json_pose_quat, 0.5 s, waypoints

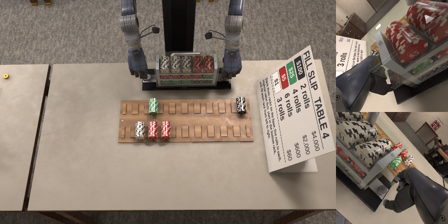R 275 -160 58, 0 0 -100, 97 24 0, 28, tips 15 17 125, 15 76 125, 6 44 75, -10 40 66, -21 39 60. L 272 207 35, 0 0 -100, -100 0 0, 5, tips 0 -33 124, 31 -61 125, 6 -44 69, -10 -42 62, -22 -40 56. Base. Camera 1061 -5 1303, -43 -3 -90, -1 100 -3
{"right": {"position": [0.275, -0.160, 0.058], "rotation": [0.000, 0.618, 0.786, -0.001], "gripper": 0.028, "thumb": [0.015, 0.017, 0.125], "index": [0.015, 0.076, 0.125], "middle": [0.006, 0.044, 0.075], "ring": [-0.010, 0.040, 0.066], "little": [-0.021, 0.039, 0.060]}, "left": {"position": [0.272, 0.207, 0.035], "rotation": [0.001, -0.708, 0.707, 0.001], "gripper": 0.005, "thumb": [0.000, -0.033, 0.124], "index": [0.031, -0.061, 0.125], "middle": [0.006, -0.044, 0.069], "ring": [-0.010, -0.042, 0.062], "little": [-0.022, -0.040, 0.056]}, "base": [0.000, 0.000, 0.000]}

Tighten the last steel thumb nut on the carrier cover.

{"left": {"rotation": [0.001, -0.711, 0.703, 0.000], "gripper": 0.020, "thumb": [0.016, -0.023, 0.124], "index": [0.015, -0.070, 0.125], "middle": [0.006, -0.044, 0.070], "little": [-0.021, -0.040, 0.055]}}
